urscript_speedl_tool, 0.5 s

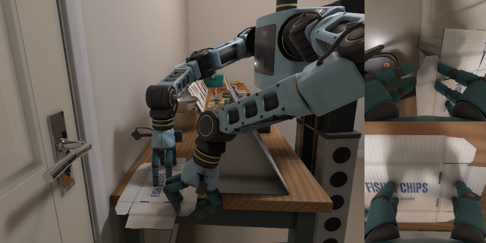R -63 345 708, 0 100 0, 8 0 100, 112, tips 19 -66 132, 19 66 132, -19 65 131, -19 -65 131. L -3 371 543, -32 95 3, -94 -33 8, 37, tips 19 27 111, 19 -26 112, -19 -27 112, -19 25 110. Base. Camera 359, -1 27 96, 100 4 0

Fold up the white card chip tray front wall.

speedl(in_tool([0.000, 0.000, 0.000, 0.00, 0.00, 0.00]), a=5) # right
rq_move(26) # right
set_thumb([0.000, 0.000, 0.000]) # right
set_index([0.000, 0.000, 0.000]) # right
set_middle([0.000, 0.002, -0.001]) # right
set_ring([0.000, 0.000, 0.000]) # right
speedl(in_tool([-0.001, 0.026, -0.028, 0.04, 0.00, 0.00]), a=5) # left
rq_move(169) # left
set_thumb([0.000, 0.000, 0.000]) # left
set_index([0.000, 0.000, 0.000]) # left
set_middle([0.000, 0.000, 0.000]) # left
set_ring([0.000, 0.002, 0.002]) # left
set_base([0.000, 0.000, 0.000])
